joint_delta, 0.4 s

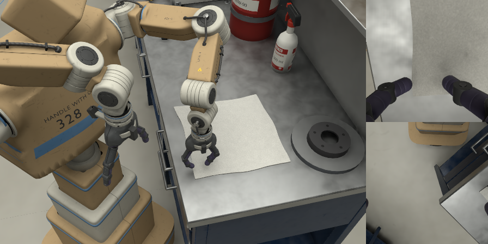R joints 160 0 -131 105 -30 57 111, 317 -86 1158, 0 0 -100, 0 100 0, 126, tips 0 -74 146, 0 74 147. L joints 105 11 -116 95 -66 12 37, 394 142 918, 0 0 -100, 71 70 0, 33, tips 0 25 146, 0 -24 147. Torso joints 523. Camera 707 -446 1883, -35 55 -76, 84 54 0

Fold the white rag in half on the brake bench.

Ri500500500 L472510489504518468495499t500500500i500500500
